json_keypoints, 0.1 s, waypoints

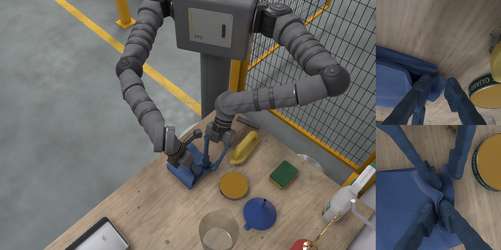R 603 97 42, -17 33 -93, 47 86 22, 3. L 562 143 30, 54 -8 -84, 22 97 6, 20. Camera 1100 289 1086, -53 -22 -82, -33 94 -5
{"right": {"points": [623.4, 57.4, 154.1, 597.9, 86.6, 39.9, 608.8, 106.7, 45.0]}, "left": {"points": [496.3, 151.6, 130.2, 566.1, 162.0, 31.1, 557.4, 123.2, 28.9]}}

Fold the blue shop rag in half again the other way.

{"right": {"points": [623.5, 57.5, 154.2, 598.7, 88.1, 40.4, 608.1, 105.2, 44.8]}, "left": {"points": [486.6, 153.1, 141.9, 557.3, 163.8, 43.5, 548.6, 124.9, 41.1]}}
